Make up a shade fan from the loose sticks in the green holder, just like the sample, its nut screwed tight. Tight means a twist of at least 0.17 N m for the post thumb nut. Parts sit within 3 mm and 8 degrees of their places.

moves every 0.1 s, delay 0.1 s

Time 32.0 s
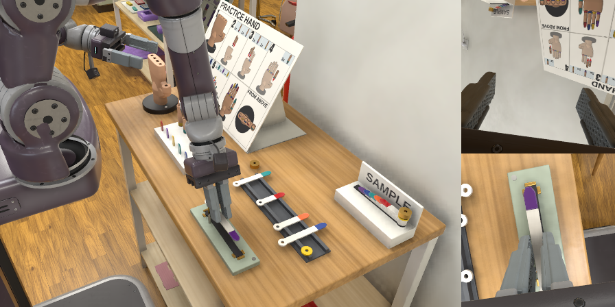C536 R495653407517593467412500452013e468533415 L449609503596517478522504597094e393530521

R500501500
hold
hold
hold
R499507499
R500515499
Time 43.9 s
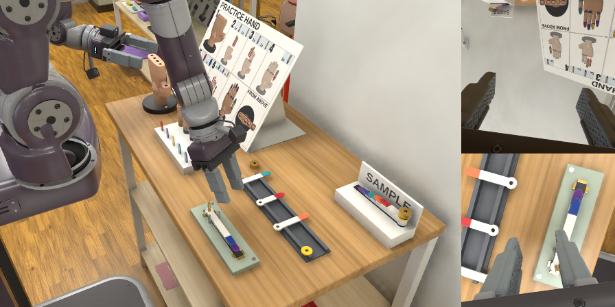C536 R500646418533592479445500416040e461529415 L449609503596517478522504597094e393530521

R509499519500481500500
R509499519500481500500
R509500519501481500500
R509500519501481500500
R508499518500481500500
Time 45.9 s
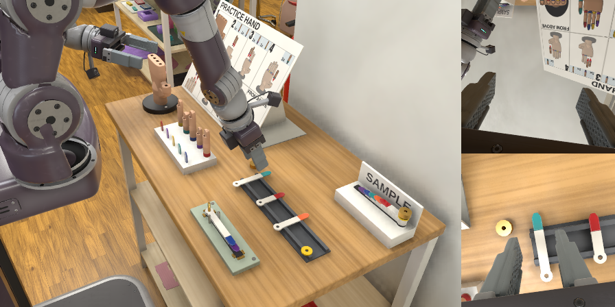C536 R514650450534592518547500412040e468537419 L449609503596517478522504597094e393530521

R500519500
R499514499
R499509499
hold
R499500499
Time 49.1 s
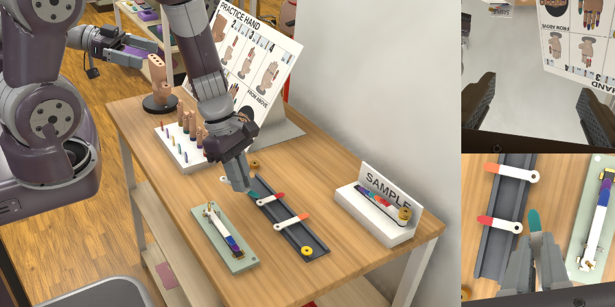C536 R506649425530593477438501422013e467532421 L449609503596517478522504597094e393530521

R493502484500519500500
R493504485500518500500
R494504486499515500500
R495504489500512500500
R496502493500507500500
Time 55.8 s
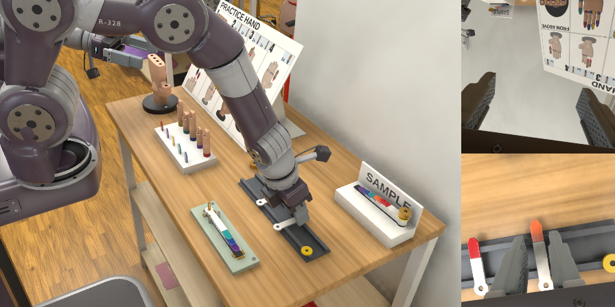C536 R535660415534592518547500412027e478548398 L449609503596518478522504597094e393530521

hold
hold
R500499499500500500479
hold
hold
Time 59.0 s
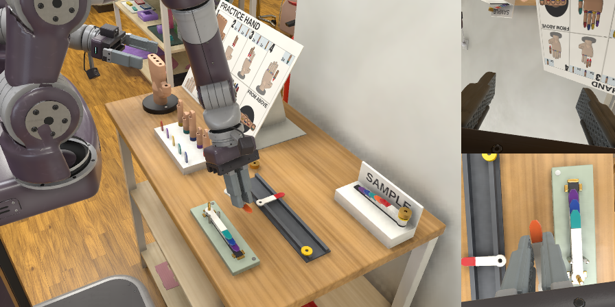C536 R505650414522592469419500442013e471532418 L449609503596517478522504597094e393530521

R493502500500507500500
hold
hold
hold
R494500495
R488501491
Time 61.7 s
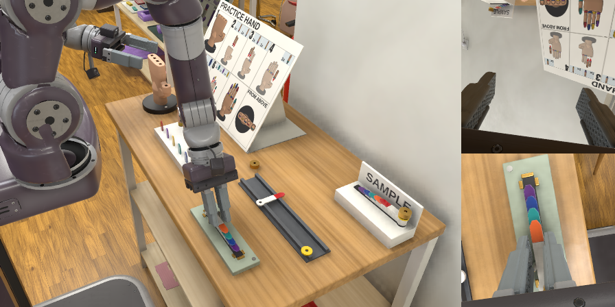C536 R494658408519592466412501453028e468537418 L449609503596517478522504597094e393530521

hold
R499498499501499500516
R500491500500497500500e495493496
R502484501500494500500e492487495
R505481502500489500500e491485493
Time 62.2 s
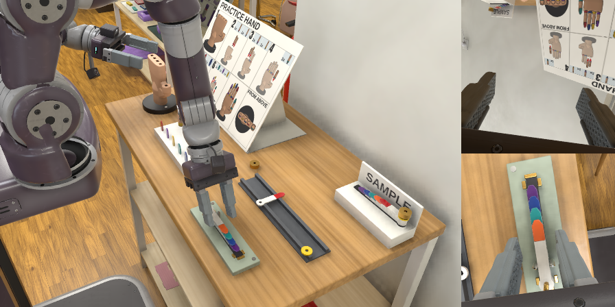C536 R494655409520592467413501450040e467536417 L449609503596517478522504597094e393530521

R507482504500484501500e490486491
R509485506500482501500e491488492
R510488507500481500500e494491494
R512493508500481500500e498494497 Le499499496
R513496509500482500500e501498498
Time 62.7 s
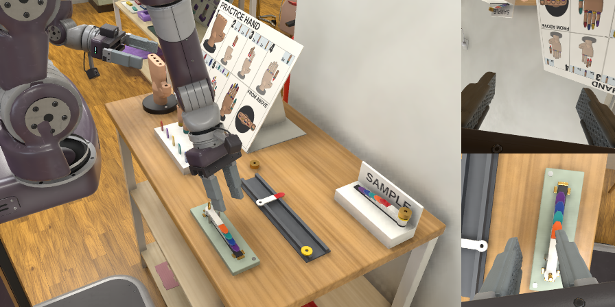C536 R499647412529592474433500426040e463529413 L449609503596517478522504597094e393531522

R514498509500482500500
R515499510501481499500
R515499511501481499500
R514499511500481500500
R514499511500481500500
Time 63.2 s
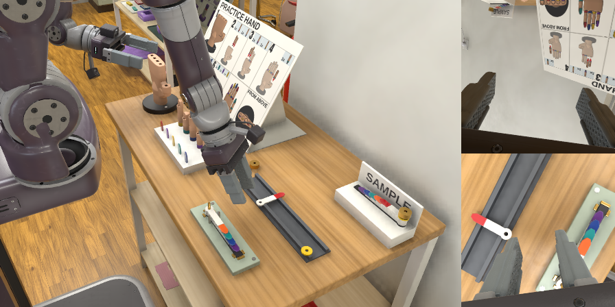C536 R507647418536592486463500407040e463529412 L449609503596517478522504597094e393530521

R514499511500482500500
R514499511501482500500
R514499511501481500500
R513499511500481499500
R513499510500482499500
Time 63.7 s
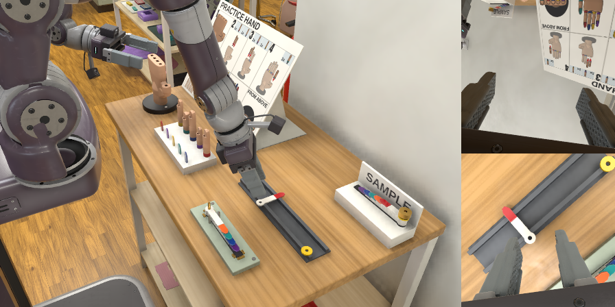C536 R515647424538592499498500400040e466531410 L449609503596517478522504597094e393530521

R513499511501482500500
R513500511501482500500
R514502511501481500500
R513504511501482500500
R512504510500484500500
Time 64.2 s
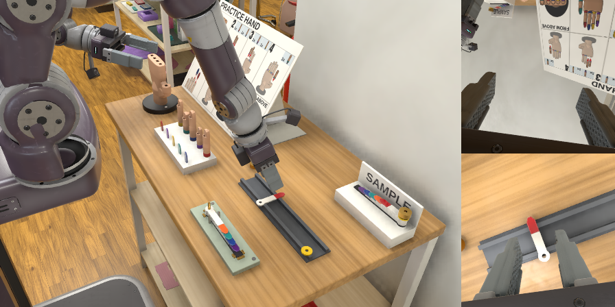C536 R523648430536592513533500406040e470533409 L449609503596517478522504597094e393530521

R509504508500487500500
R505502504501493499500
R501500500501498499500
hold
R499499500500500500500
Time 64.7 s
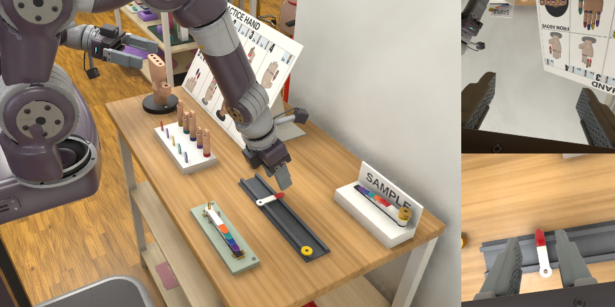C536 R526650433534592518547500412040e473537408 L449609503596518478522504597094e393530521

R500499500
hold
R499501499500500500487
R499509499
R500517499
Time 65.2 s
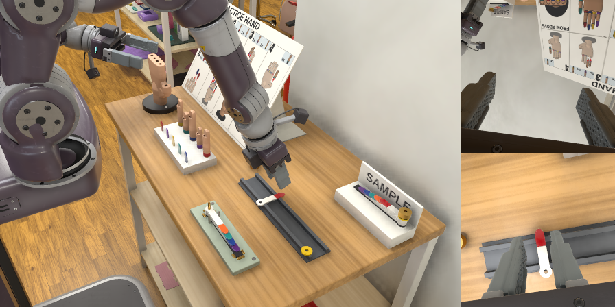C536 R526651433534592518548500412027e473537409 L449609503596517478522504597094e393530521

R500520500
R499519500
R499514499
R499509499
hold
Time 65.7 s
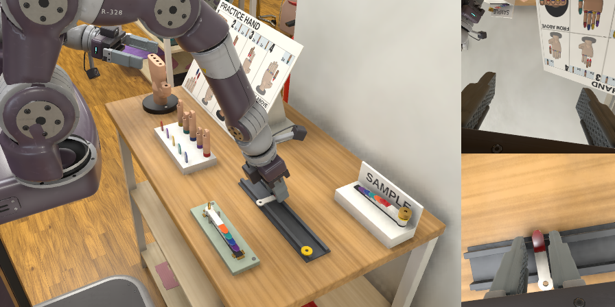C536 R526661433533593518548500412027e474547409 L449609503596518478522504597094e393530521

hold
hold
R500499499500500500479
hold
hold
hold
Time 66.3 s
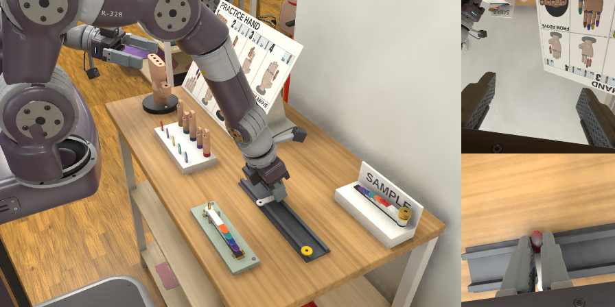C536 R526661433534592518548500412013e474548409 L449609503596517478522504597094e393530521

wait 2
R498491499500504500500
R498483498500508500500
R497479496500512500500
R495480494500516500500
R493483493500518500500
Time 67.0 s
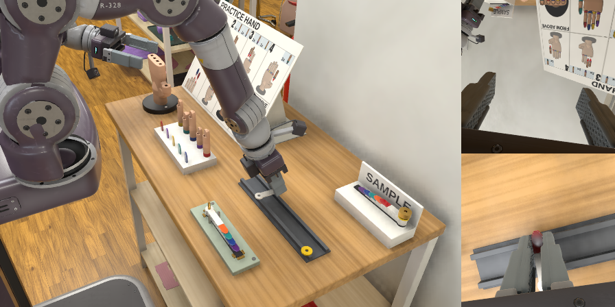C536 R525655432535592514538500407014e473541410 L449609503596517478522504597094e393530521

R492487492500519500500
R492492492500519500500
R491496492500519500500
R490498491499519500500
R489499491499519500500
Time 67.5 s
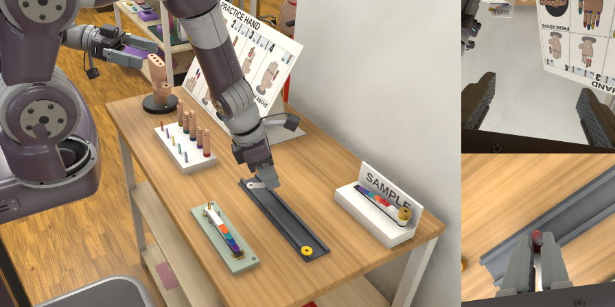C536 R521649429538592502503501400013e471534413 L449609503596517478522504597094e393530521

R489500491500518500500
R489500491500518500500
R489499490500519500500
R489499491500518501500
R488500491500518501500
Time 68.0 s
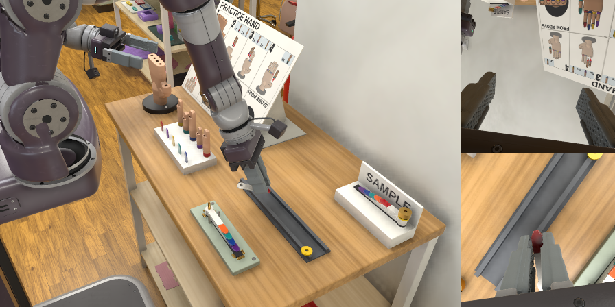C536 R516649424537592488468501405013e470533416 L449609503596517478522504597094e393530521

R488500491500519500500
R488500490499518500500
R488499491499518500500
R488500491500519500500
R489501491500518500500
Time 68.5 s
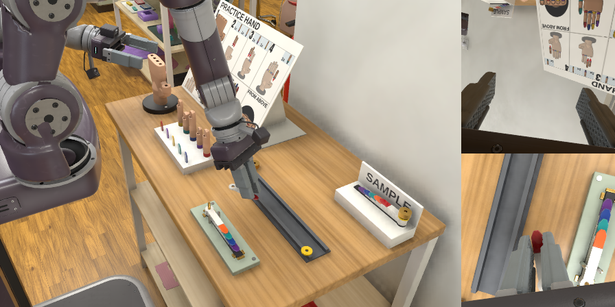C536 R510649420530592476438500422013e469532418 L449609503596517478522504597094e393530521

R488502491500518500500
R487503491500518500500
R489504493500516501500
R491503494500512501500
R495502496500507500500
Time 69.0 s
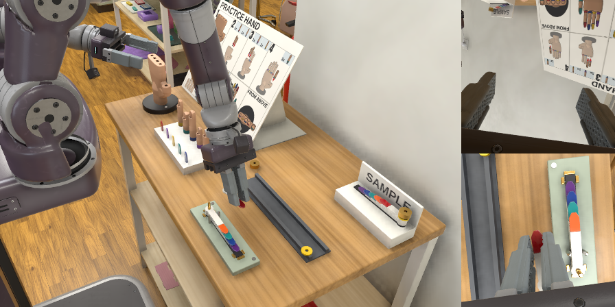C536 R503651415520592468415500447013e470533419 L449609503596517478522504597094e393530521

R498500498
hold
hold
R494500495
R488500491
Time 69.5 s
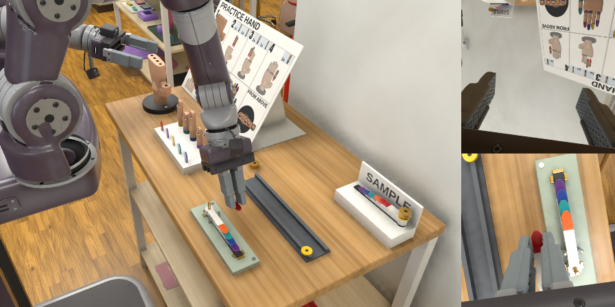C536 R502651414518592466412500452013e471533420 L449609503596517478522504597094e393530521

R484500489500501500500
R483501489
R486501491
R491500494
R495501496
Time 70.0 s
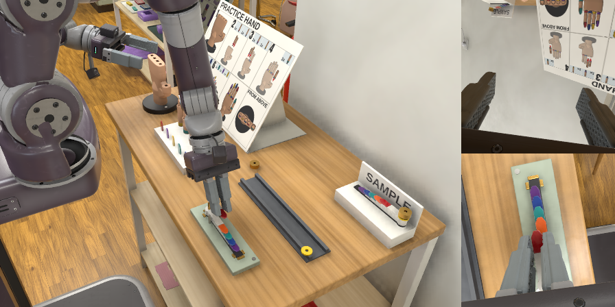C536 R494652410518592466412500453013e467532417 L449609503596517478522504597094e393530521

R498502498
R500502499
R500503499
R499503499
R499502500
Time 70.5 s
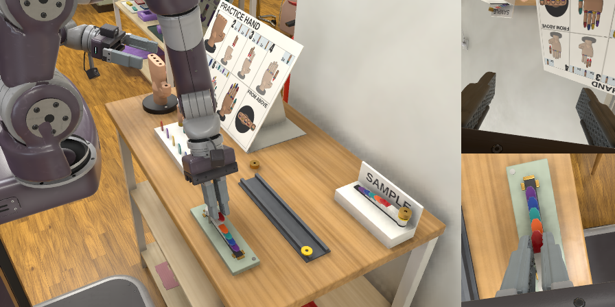C536 R494654409518592466412500453013e467533417 L449609503596517478522504597094e393530521

hold
hold
hold
R500504499
R500507499
R500507499
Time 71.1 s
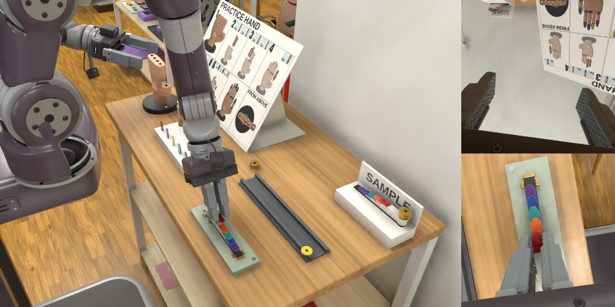C536 R494655409518592466412500453013e467535418 L449609503596517478522504597094e393530521

R500505499501500500515
R500502499501500500511
hold
hold
R499498499500500500524
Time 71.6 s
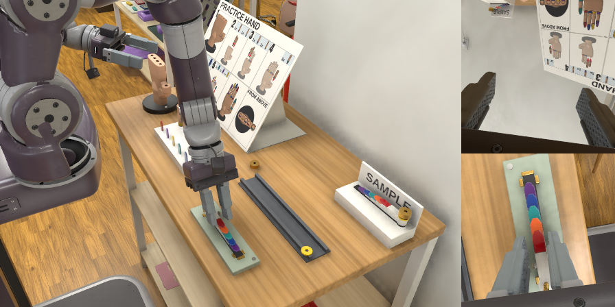C536 R494657409518593467412500453024e468537418 L449609503596517478522504597094e393530521

R502489498
R507480496
R519475492
R531477487499500500500
R540486483
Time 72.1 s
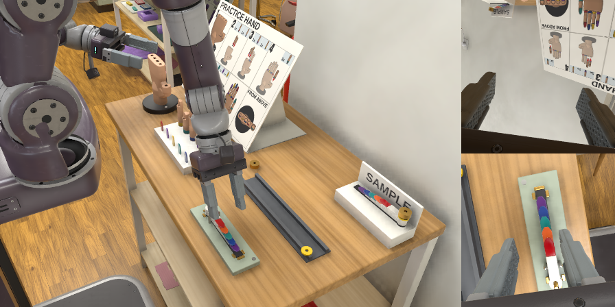C536 R500649407518593467412500453048e468531415 L449609503596517478522504597094e393530521

R546495480
R549499479
R548500480
R544502482499500498500
R538504484
